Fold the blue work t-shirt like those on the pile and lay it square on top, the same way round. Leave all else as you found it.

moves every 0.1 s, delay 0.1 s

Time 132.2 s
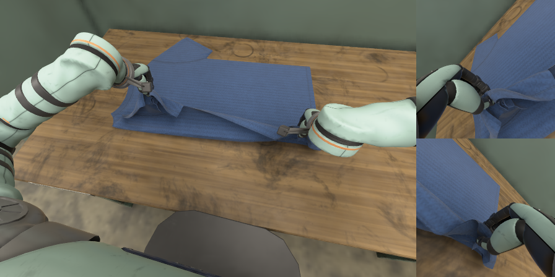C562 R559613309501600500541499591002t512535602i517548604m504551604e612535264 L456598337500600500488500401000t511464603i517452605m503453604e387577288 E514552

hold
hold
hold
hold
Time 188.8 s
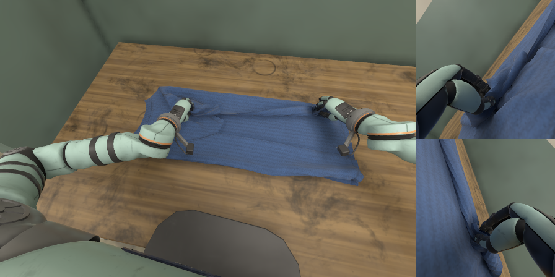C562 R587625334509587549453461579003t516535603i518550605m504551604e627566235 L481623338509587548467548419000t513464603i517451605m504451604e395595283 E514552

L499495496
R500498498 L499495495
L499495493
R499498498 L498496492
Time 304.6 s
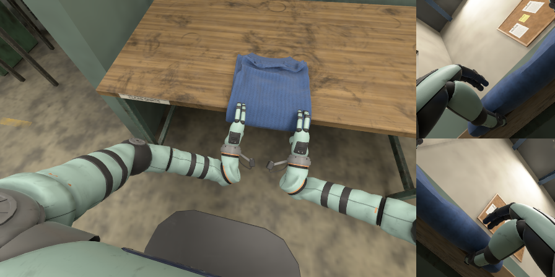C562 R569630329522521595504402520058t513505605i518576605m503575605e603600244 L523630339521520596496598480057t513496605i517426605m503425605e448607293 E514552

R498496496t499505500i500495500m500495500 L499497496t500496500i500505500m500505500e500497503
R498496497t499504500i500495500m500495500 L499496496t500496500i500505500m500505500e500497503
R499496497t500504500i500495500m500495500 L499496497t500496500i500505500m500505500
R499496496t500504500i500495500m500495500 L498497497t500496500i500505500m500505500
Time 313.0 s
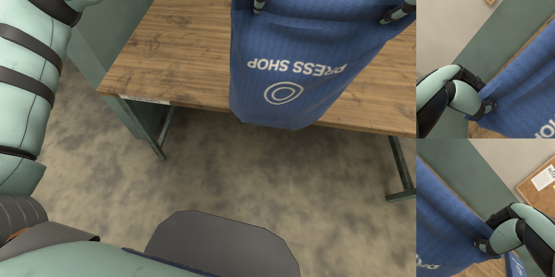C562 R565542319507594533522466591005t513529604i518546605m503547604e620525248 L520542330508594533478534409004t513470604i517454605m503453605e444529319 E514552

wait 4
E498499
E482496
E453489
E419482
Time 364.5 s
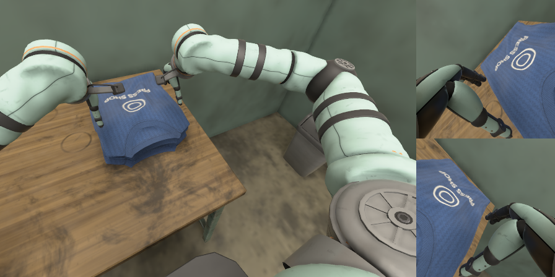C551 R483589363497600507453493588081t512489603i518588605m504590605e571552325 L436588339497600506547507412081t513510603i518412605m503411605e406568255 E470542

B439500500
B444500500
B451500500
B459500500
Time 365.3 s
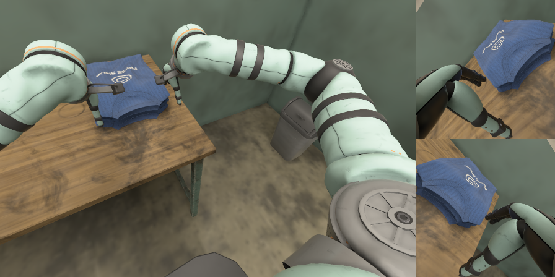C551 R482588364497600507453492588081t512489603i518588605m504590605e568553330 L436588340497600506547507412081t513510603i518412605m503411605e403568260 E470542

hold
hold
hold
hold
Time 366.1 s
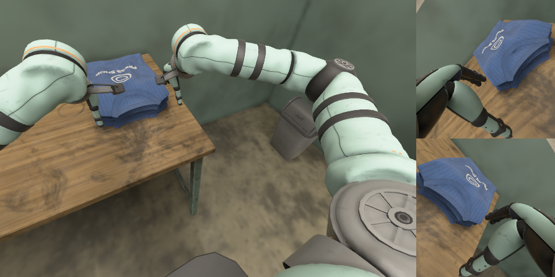C551 R482588364497600507453493588081t512489603i518588605m504590605e569553329 L436588339497600506547507412081t513510603i518412605m503411605e404568259 E470542

hold
hold
hold
hold
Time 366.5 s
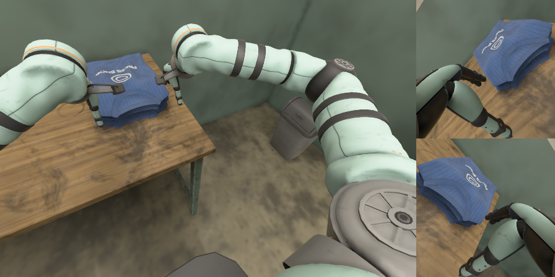C551 R483589363497600507453493588081t512489603i518588605m504590605e569553329 L436589339497600506547507412081t513510603i518412605m503411605e404568259 E470542

hold
hold
hold
L500498498
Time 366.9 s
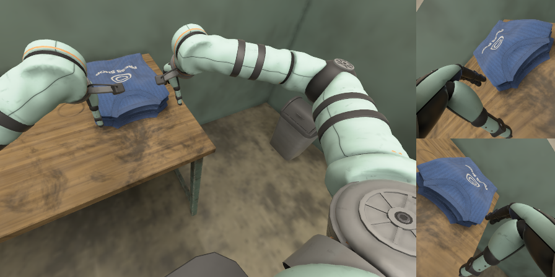C551 R482589363497600507453493588081t512489603i518588605m504590605e569553329 L436589339497600506547507412081t513510603i518412605m503411605e404568259 E470542

hold
hold
hold
hold
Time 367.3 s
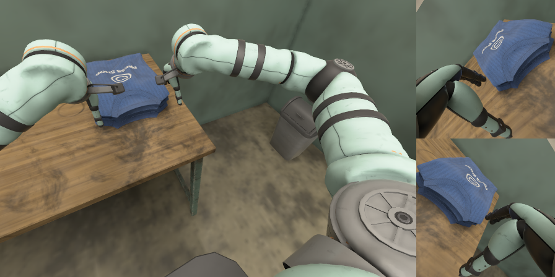C551 R482589363497600507453493588081t512489603i518588605m504590605e569553329 L436588339497600506547507412081t513510603i518412605m503411605e404568259 E470542

done
